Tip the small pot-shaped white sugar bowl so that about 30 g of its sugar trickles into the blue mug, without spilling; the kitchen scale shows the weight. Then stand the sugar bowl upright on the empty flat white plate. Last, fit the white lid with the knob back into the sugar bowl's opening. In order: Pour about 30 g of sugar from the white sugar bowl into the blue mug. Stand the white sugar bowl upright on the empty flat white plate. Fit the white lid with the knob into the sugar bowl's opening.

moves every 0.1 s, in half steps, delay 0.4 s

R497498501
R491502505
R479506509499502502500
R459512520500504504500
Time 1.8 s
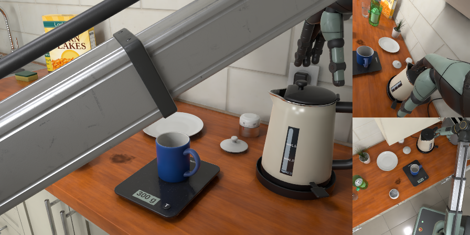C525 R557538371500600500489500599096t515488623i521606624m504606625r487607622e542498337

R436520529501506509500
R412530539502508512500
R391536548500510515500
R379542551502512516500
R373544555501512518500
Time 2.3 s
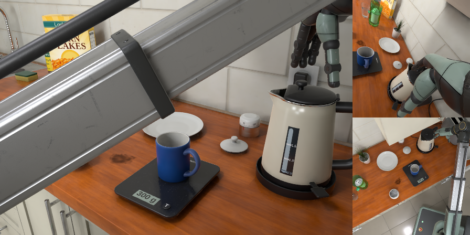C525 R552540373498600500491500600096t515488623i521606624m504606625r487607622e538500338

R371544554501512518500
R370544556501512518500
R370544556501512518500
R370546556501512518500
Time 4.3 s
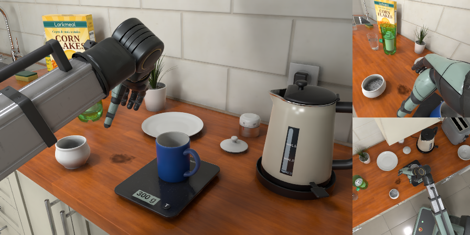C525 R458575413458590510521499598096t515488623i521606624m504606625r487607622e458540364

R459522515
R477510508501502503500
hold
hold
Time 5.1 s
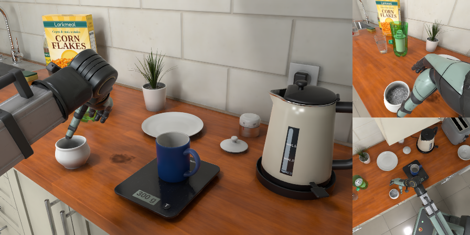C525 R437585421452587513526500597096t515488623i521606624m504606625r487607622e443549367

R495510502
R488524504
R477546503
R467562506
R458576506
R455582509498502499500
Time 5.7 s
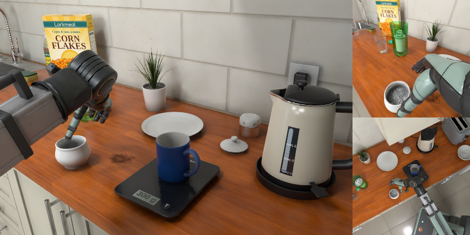C525 R436587421452586513526500597096t515488623i521606624m504606625r487607622e443550367

R457576510
R463566511
R471552507
R478540506
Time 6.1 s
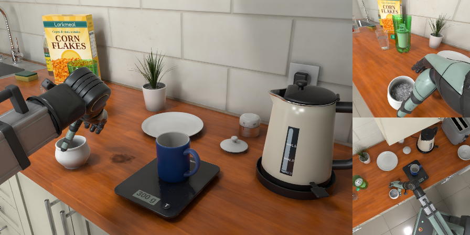C525 R431597422452586513526500597096t515488623i521606624m504606625r487607622e438559367

R485524505
hold
hold
hold
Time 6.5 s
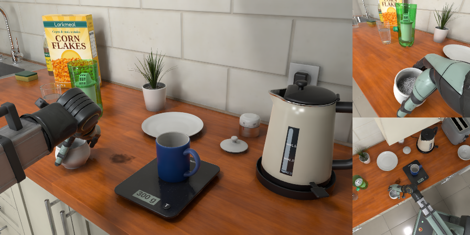C525 R426606423452587513527500596096t515487623i521606624m504606625r487607622e434566368

Rt500503501i500498501
Ri500497501
Rm500498500r500498500
Rt500502501i500499501m500495500r500495500
Rm500492500r500492500
Rm500490500r500490500
Rt500502501m500489500r500489500
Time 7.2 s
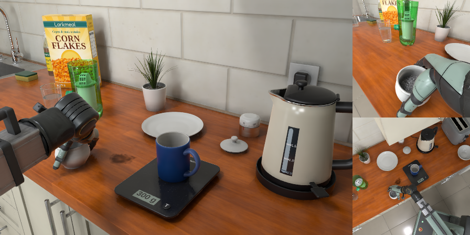C525 R425607423452587513527500596096t515487623i521606624m504606625r487606622e433567368

Rm500489500r500489500
Rt500508503i499495502m500499500r500501500
Rt501524506i499488504m500499500
Rt501537506i499481505m500495500
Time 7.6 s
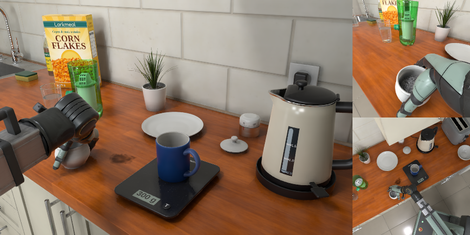C525 R425607423452587513527500596096t515485622i522607624m504593625r488593622e433567368

Rt501541504i499478504m500490499
R498502504t500537503i499478505m500489499
R499492502t500532502m501488499
R501476503m501486499
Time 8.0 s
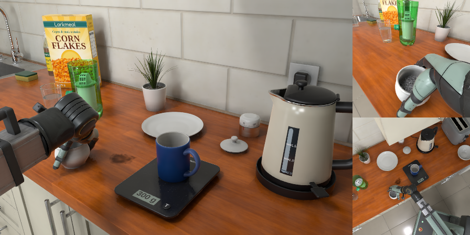C525 R425607423452587513527500596095t515490624i522606624m504594625r488595622e433567368

R504448500
R510418498500502500500m501489499
R520392493500506500500
R533378488500510500500
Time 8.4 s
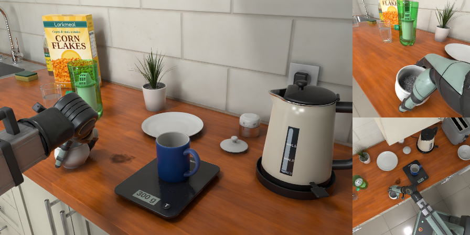C525 R425606423452587513527500596086t514497625i522604625m504591626r488595622e433566368

R556380480498514495500
R578394470495516491500
R598418463493520486500
R615442457492522484500
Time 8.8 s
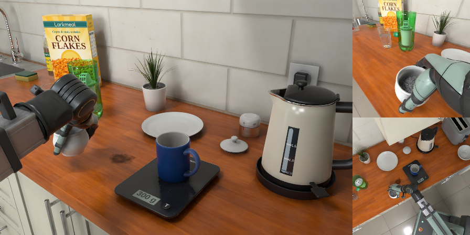C525 R428592422453587514529500596086t514496625i522604625m504591626r488595622e434555367

R624460452489524480500t503529502i498480504m501490499
R629472450489526480500
R631478451487526479500
R633480452488526478500
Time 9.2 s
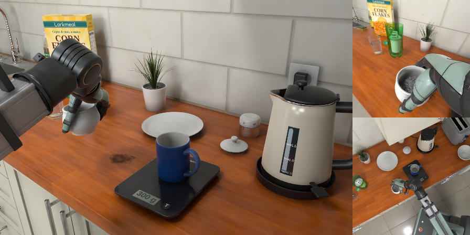C525 R441578417459590516538501592086t514496625i522604625m504591626r488596622e441542363

R633480452488524478500
R633482452487524475500
R630488453484522472500
R628496454479518467500
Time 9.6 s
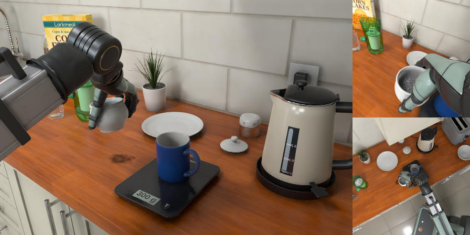C525 R464574409472595515552502585084t515496625i521601626m504591626r488596622e450537359

R620504457474514463500
R609510463471510462500
R593514470471506462500
R575516475473504465500
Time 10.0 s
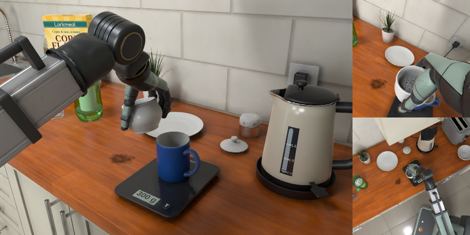C525 R482573402485598511561501579084t515496625i521601626m504591626r488596622e459533356

R554514484479500472500t500529502
R537510489483500480500
R522506494
R510502498494500493500
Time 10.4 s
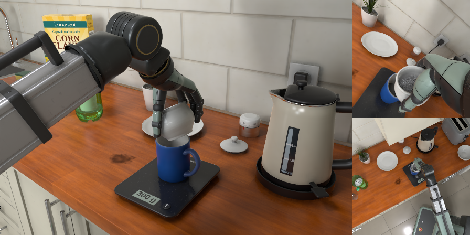C525 R499575395506600495565500576084t516496625i521601626m504591626r488596622e464533358

hold
R500498500499500497500
hold
hold
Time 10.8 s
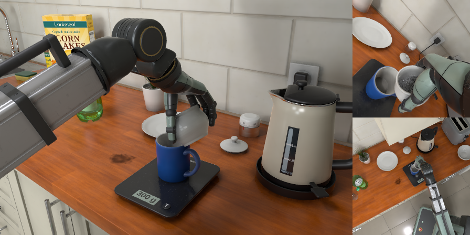C525 R503576394512599489564500576085t515496625i521601626m504591626r488596622e465534360

hold
hold
hold
Rt499529502i500484503
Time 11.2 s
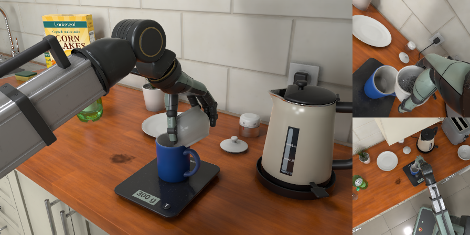C525 R504576393513599489564500576085t515496625i521601626m504591626r488596622e465534360

hold
hold
R499496502497500497500
R501494503494500493500
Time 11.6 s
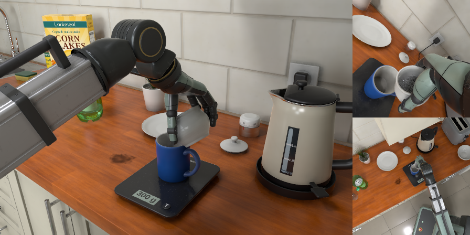C525 R504576393513599489564500576084t515496625i521600626m504591626r488596622e465534360

R501494503489500485500
R503492503481500477500
R500492504476498468500
R496494505472498464500
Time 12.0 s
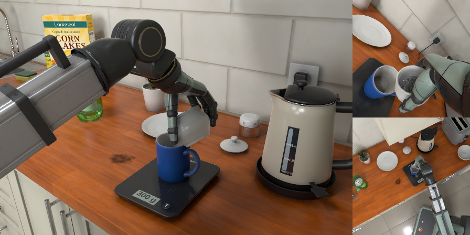C525 R504576393515598487564500576084t514497625i522599626m504591626r488596622e464534360

R493496506469500461500
R490498509467500460500t502528502m500489499
R489500511465500459500
R489500511465500459500
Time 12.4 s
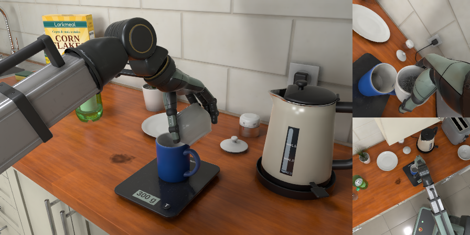C525 R505575393530592476564499577084t514497625i522599626m504591626r488596622e459535364

R489500511465500459500
R487500510468500458500
R486500512468500458500
R485502511467500460500
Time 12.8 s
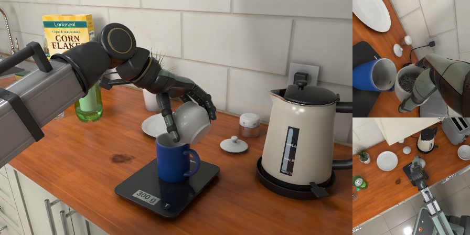C525 R504575394548578460564500577083t515496625i522599626m504591626r488596622e451540371

R486502512467500460500
R486502512470500463500
R489502511476498470500
R490502509481500477500
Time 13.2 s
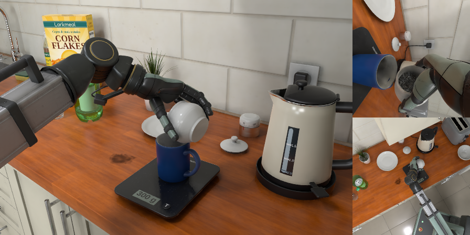C525 R503575395563558448564500577083t515496625i522599626m504591626r488596622e443547378

R493500506486500486500
R497498503492500492500
hold
hold
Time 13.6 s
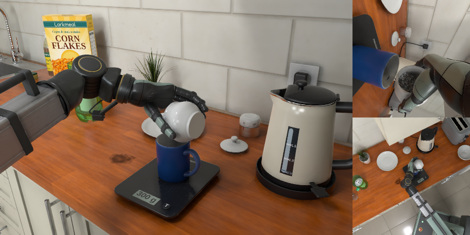C525 R502575396570541442564500577083t515496625i522599626m504591626r488596622e438555382

hold
Rt499528502i498487503m500490500
hold
R499500502499500497500
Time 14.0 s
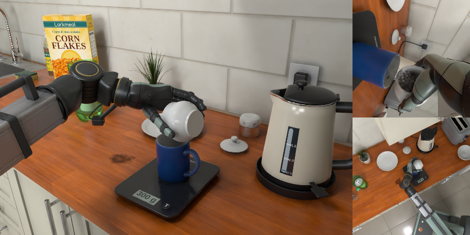C525 R501575396571537441564500577083t515496625i522599626m504591626r488596622e437556382

R497500503496500494500
R497500503494500493500
R497498503
hold
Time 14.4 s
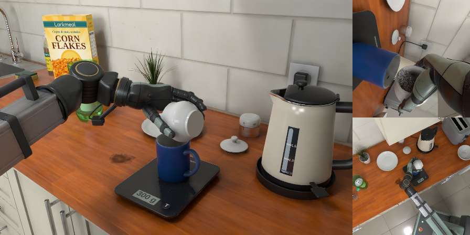C525 R501575396572537441564500577085t515496625i521602625m504591627r488596622e437556383

hold
Rt498527502i500483503
hold
hold
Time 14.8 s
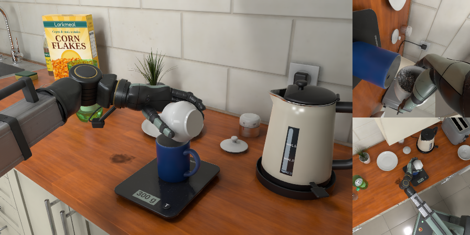C525 R501575396572533440564500577085t515496625i521602625m504591627r488596622e436558383

hold
Rt499527502i499489502m501489499
R499498502499500497500
R497498503496500494500
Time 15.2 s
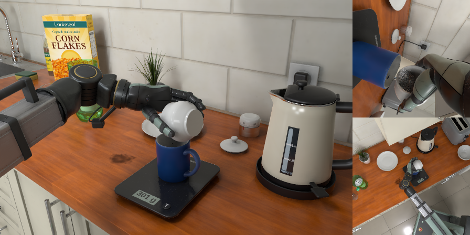C525 R501575396572533440564500577082t514497625i522597626m504591627r488596622e436558383

R497498503494500493500
hold
R499498502497500497500
hold
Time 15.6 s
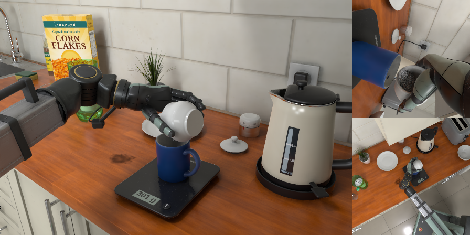C525 R501574396573531439564500577082t514497625i522597626m505591627r488596622e436558383

hold
hold
hold
hold
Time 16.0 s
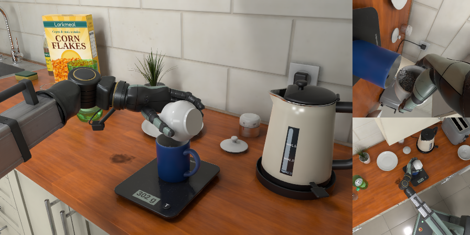C525 R501574397574529439564500577082t514497625i522597626m505591627r488596622e435559384

R497496501497500497500
R497496503494500493500
R497498503494500493500
R497498503t500526502m500488499
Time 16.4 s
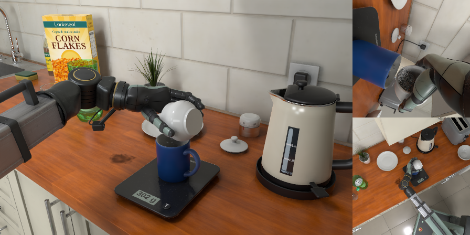C525 R501574397574529439564500577082t514497625i522597626m505591627r488596622e435559384

hold
hold
hold
hold
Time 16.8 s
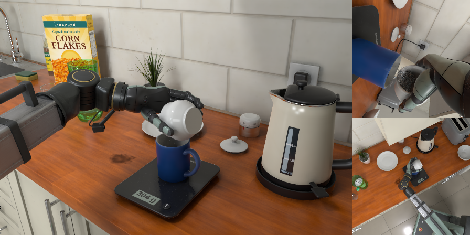C525 R500574397574525438564500577082t514497625i522597626m504591627r488596622e435561384

hold
R499498502497500497500
R497498503494500493500
R497498503494500493500
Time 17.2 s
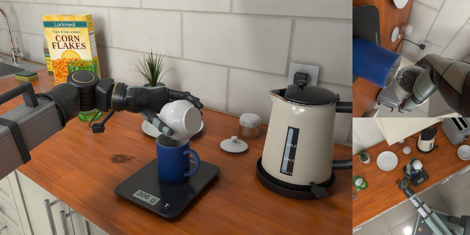C525 R500574397574525438564500577082t515497625i521597626m504591627r488596622e434561384

hold
hold
hold
hold
